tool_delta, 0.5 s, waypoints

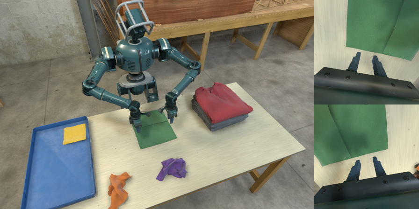R -134 1031 813, 2 100 -3, 32 -4 -95, 36. L 95 1028 892, 2 100 -4, -32 4 95, 36. Base. Camera 1938, 0 70 71, 100 0 0

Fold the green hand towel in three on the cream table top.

R509598541511499499507 L497409546488500501507 B500500500
